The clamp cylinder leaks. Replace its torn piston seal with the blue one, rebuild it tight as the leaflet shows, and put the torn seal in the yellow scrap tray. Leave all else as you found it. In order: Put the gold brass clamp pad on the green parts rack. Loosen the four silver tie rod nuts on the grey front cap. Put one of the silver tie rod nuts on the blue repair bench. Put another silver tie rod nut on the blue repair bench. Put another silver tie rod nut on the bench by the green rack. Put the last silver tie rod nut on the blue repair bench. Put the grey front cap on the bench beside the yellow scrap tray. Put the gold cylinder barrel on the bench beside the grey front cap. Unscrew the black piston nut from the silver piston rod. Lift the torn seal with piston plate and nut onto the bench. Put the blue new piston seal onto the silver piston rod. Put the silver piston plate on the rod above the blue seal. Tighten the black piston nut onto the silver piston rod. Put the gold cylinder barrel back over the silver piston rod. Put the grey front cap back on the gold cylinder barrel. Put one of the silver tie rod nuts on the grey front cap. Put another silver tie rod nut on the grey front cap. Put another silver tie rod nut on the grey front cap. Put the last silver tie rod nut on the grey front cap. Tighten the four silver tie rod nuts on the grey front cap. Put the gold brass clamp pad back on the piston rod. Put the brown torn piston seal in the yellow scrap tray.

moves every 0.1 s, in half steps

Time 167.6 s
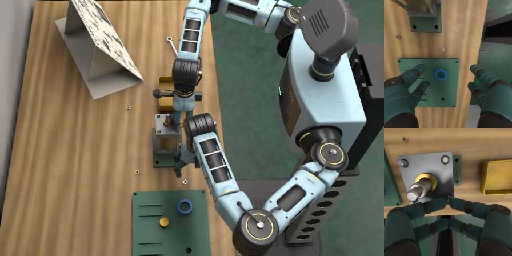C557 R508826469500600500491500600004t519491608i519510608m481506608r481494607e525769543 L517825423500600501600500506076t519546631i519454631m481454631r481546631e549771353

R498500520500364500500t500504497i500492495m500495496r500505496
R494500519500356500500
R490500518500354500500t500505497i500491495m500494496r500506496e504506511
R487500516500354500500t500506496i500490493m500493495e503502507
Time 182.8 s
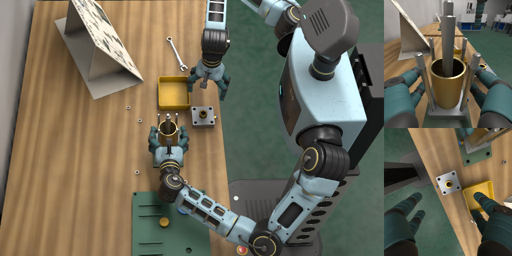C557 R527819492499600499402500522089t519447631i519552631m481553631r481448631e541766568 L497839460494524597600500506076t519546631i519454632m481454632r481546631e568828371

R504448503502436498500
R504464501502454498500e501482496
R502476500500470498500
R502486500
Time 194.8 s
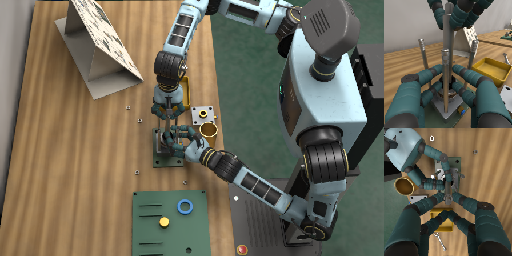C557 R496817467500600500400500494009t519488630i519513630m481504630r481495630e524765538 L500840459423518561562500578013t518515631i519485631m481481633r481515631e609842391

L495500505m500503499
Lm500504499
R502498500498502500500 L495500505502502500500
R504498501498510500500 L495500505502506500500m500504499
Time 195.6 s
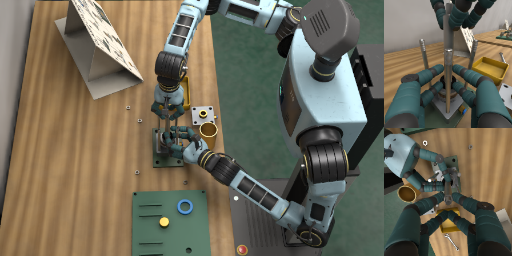C557 R497817467500600500401500516009t519488630i519513630m481504630r481495630e524764538 L499840459426518565566500575013t518515631i519485631m481483632r481516631e606841386

R515498499498578500500e502488500 L499500506m500506498
R517498495498602500500 L501500504r500496500
R518496493498624500500 L502500502m500507498
R518496490500636500500
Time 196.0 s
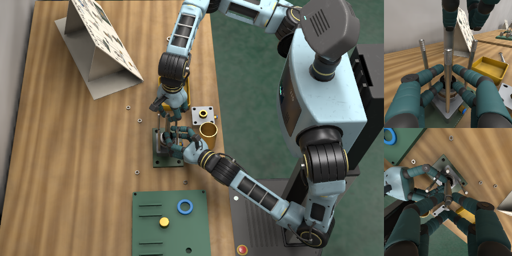C557 R499817466500600500428500569009t518488630i519513630m481504630r481495630e524762538 L500840459426518565566500575013t518515631i519485631m481483632r481516632e606841386

R517496485500642500500 L502500502m500507497
R512498482500642500500 Lr500495499
R508498479498644500500e500482482 Lm500506497
R504498478498642500500 Lm500506498
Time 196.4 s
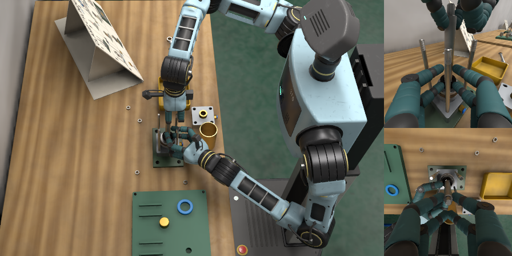C557 R501817462500600500503500600009t518488630i519513630m481504630r481495630e524760535 L500840459426518565566500575013t518515631i519485631m481485630r481516632e606841385

R500496480500642500500 Lr500495498
R496498481500642500500 Lm500505499
R491498482500644502500
R487496485500644502500t500524487i500461471
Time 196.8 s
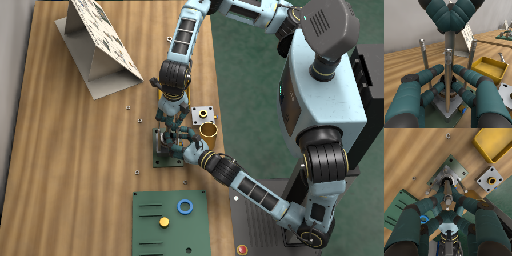C557 R500817459500600500576500565009t519488630i519513630m481504630r481495630e524758532 L500840459426518565566500575013t518515631i519485631m481485631r481515631e606841385

R484496487500644502500e502480478
R481498492500642500500 L499498504
R480496496500642500500
R479496502500642500500
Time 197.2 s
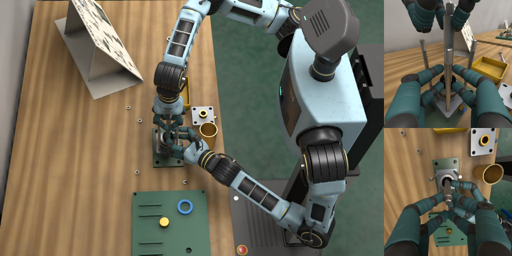C557 R496817457500600500599500487009t518488630i519513630m481504630r481495630e524755528 L500840458426518565566500575013t518515631i519485631m481485631r481515631e606841385

R480496506500642500500
R481498512500644502500
R484498517500644502500
R487496522500644500500e509476504 Lr500496500
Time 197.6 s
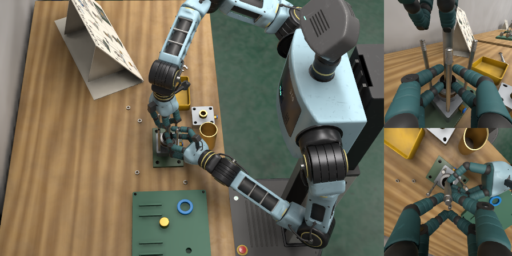C557 R493817459500600500556500417009t518488630i519513630m481504630r481495630e525753528 L500840458426518565566500575013t518515631i519485631m481485631r481515631e606841385

R489496524500634500500 L501500504m500506499
R494496519500596500500 L506500499
R500496510500544500500 L509500496
R502496500500470500500t500522489i500464474m500468475r500533475 L511500496m500506498
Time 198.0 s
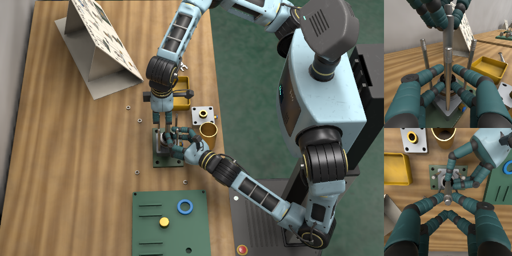C557 R492817461500600500509500400009t518488630i519513630m481504630r481495630e526750529 L500840458426518565566500575013t518515631i519485631m481487631r481512631e607841385

R506496491500412500500t500517493i500470482m500475483r500526483 Lr500498499
R509496486500374500500t500511496i500478488m500482490r500519489 L504498499m500500499r500502500
R514498482500360500500t501515494i500474485m500478486r500523486 Lm500496501r500503500
R516498483500358500500t500518492i500471482m500474483r500526483
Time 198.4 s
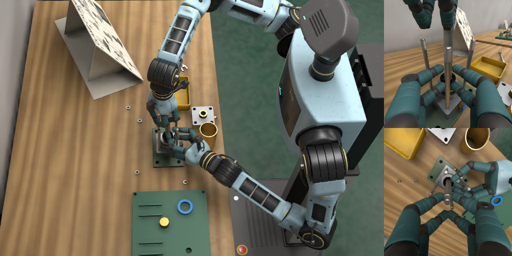C557 R493817459500600500571500430010t519487631i519512630m481505630r481495630e525752528 L501840458426517565566500575013t518515631i519485631m481488630r481513631e607841384

R519498486500356500500t500521490i500467478m500471479r500529479 Lm500496501r500502500
R522498490500356500500t500523488i500464475m500468475r500532475
R526498495500356500500t500526485i500462471m500465471r500535471
R524498501500358500500
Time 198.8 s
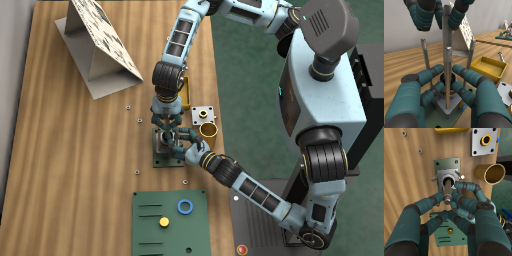C557 R496817457500600500600500507009t519487630i519512630m481505630r481495630e524756528 L501840458426517565566500575013t518515631i519485631m481485631r481515631e607841384

R525498505500358500500t500525486m500465472e500508512
R523498509500358500500
R522498513500356500500
R519498516500356500500
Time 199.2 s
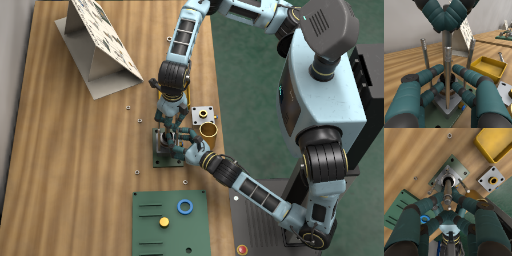C557 R500817459500600500561500579009t519487630i519512630m481505630r481495630e524757531 L501840458426517565566500575013t518515631i519485631m481485631r481515631e607841384

R514498519500356500500
R510496522500356500500
R505498524500358500500
R501498523500358500500
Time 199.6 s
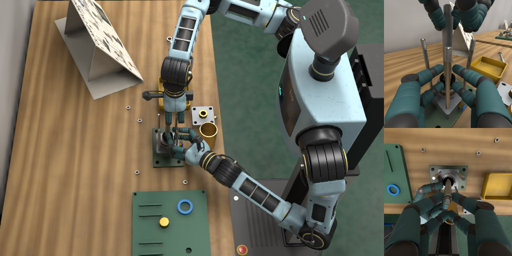C557 R501817462500600500492500600009t519487630i519512630m481505630r481495630e524761535 L501840458426517565566500575013t518515631i519485631m481485631r481515631e607841384

R498498522500358502500e502510519
R492498521500356502500e503508517
R488496518500356502500
R485496515500356500500
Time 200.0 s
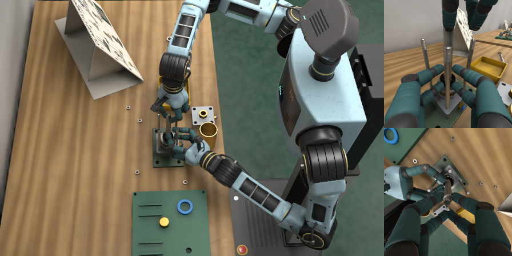C557 R499817466500600500414500552009t519487630i519512630m481505630r481495630e524762538 L501840458426517565566500575013t518515631i519485631m481485631r481515631e607841384

R482498510502356500500
R480498506502356500500
R480498500500356502500
R481498494500358500500 L500498502
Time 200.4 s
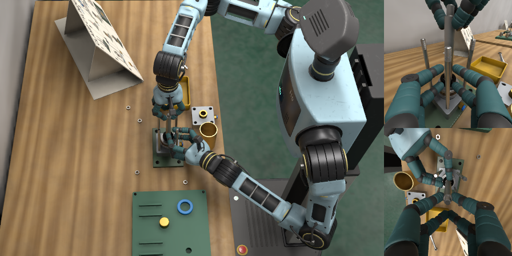C557 R495817466500600500405500470009t519487630i519512630m481505630r481495630e524765538 L501840458426517565566500575013t518515631i519485631m481485631r481515631e607841384

R480498490500366500500 L497498505
R486498491500404500500 L494500507
R493498494500448500500 L494500507
R500496500 L497500505
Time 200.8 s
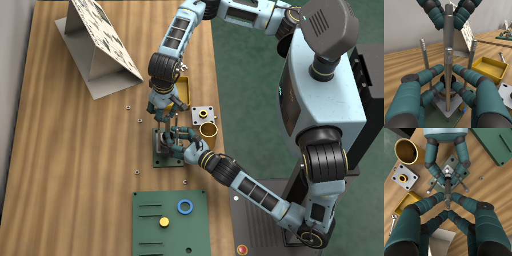C557 R493817465500600500432501426009t519487630i519512630m481505630r481495630e523767535 L500840458426517565566500575013t518515631i519485631m481484631r481516631e606841385

hold
hold
Lm500501500
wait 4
R504494501 Lm500502500r500498501
hold
